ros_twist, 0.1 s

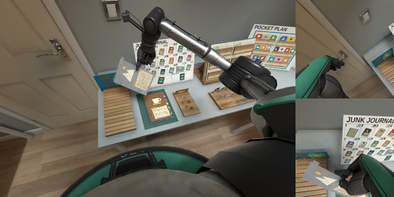R 504 -77 227, -26 47 -84, 78 -42 -47, 0, tips 15 40 124, 17 52 125, 6 45 63, -10 42 56, -22 41 51. L 407 274 507, 0 0 -100, -100 0 0, 96, tips 15 12 123, 21 -106 124, 4 -106 125, -13 -107 122, -28 -104 102. Base. Head -14 54. Camera 83 -18 577, 54 -14 -83, -25 -97 1

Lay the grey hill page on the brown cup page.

right_twist: {linear: {x: -0.052, y: -0.113, z: -0.051}, angular: {x: 0.35, y: 0.41, z: -0.46}}
right_gripper: {position: 0.000}
right_thumb: {thumb_x: 0.000, thumb_y: 0.000, thumb_z: 0.000}
right_index: {index_x: 0.000, index_y: 0.000, index_z: 0.000}
right_middle: {middle_x: 0.000, middle_y: 0.000, middle_z: 0.000}
right_ring: {ring_x: 0.000, ring_y: 0.000, ring_z: 0.000}
right_little: {little_x: 0.000, little_y: 0.000, little_z: 0.000}
left_twist: {linear: {x: 0.000, y: 0.000, z: 0.000}, angular: {x: 0.00, y: 0.00, z: 0.00}}
left_gripper: {position: 0.096}
left_thumb: {thumb_x: 0.000, thumb_y: 0.000, thumb_z: 0.000}
left_index: {index_x: 0.000, index_y: 0.000, index_z: 0.000}
left_middle: {middle_x: 0.000, middle_y: 0.000, middle_z: 0.000}
left_ring: {ring_x: 0.000, ring_y: 0.000, ring_z: 0.000}
left_little: {little_x: 0.000, little_y: 0.000, little_z: 0.000}
cmd_vel: {linear: {x: 0.000, y: 0.000}, angular: {z: 0.00}}
head: {pan: 0.00, tilt: 0.00}
